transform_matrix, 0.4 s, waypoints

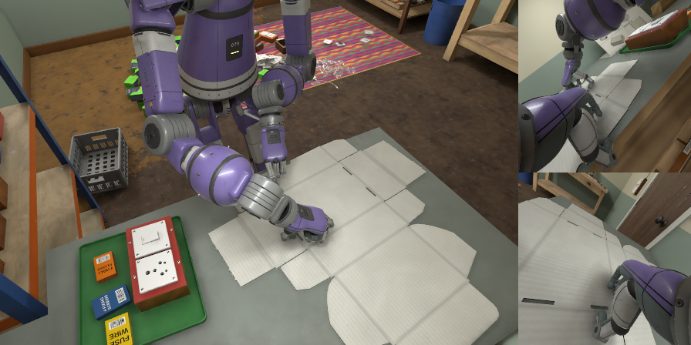R 527 -109 -1, 1 0 -100, 41 91 1, 29, tips 16 17 107, 16 77 107, 6 44 74, -10 40 66. L 321 -69 1, 14 -7 -99, -89 42 -16, 29, tips 17 -17 107, 16 -77 108, 6 -44 74, -10 -41 66. Base. Camera 820 -409 677, -58 35 -74, 54 84 -3
right matrix: -0.910 0.414 0.010 0.527 0.414 0.910 0.002 -0.109 -0.008 0.006 -1.000 -0.001; gripper: 0.029; thumb: 0.016 0.017 0.107; index: 0.016 0.077 0.107; middle: 0.006 0.044 0.074; ring: -0.010 0.040 0.066
left matrix: -0.429 -0.892 0.140 0.321 -0.903 0.423 -0.069 -0.069 0.002 -0.156 -0.988 0.001; gripper: 0.029; thumb: 0.017 -0.017 0.107; index: 0.016 -0.077 0.108; middle: 0.006 -0.044 0.074; ring: -0.010 -0.041 0.066
base: 0.000 0.000 0.000

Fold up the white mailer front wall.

right matrix: -0.911 0.413 -0.004 0.525 0.413 0.911 -0.003 -0.110 0.002 -0.004 -1.000 -0.014; gripper: 0.035; thumb: 0.016 0.014 0.108; index: 0.014 0.083 0.110; middle: 0.006 0.044 0.075
left matrix: -0.429 -0.892 0.141 0.336 -0.903 0.424 -0.068 -0.069 0.001 -0.157 -0.988 -0.002; thumb: 0.016 -0.016 0.106; index: 0.015 -0.077 0.107; middle: 0.006 -0.044 0.075
base: -0.001 0.000 0.000
